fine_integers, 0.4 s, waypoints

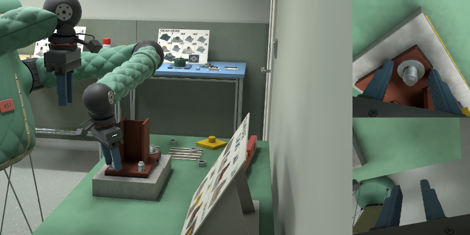R 659 -520 336, 0 0 -100, 14 -99 0, 28. L 667 -262 89, 14 16 -98, -76 64 0, 52. Camera 1267 -1611 602, -28 93 -24, 96 29 2
65885,-51973,33580,-31323,-2247,12,2795,66680,-26246,8914,-12421,26710,1331,5172

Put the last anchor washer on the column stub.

65911,-51940,33578,-31330,-2252,9,2795,66974,-25657,23253,-12427,26714,1333,5172
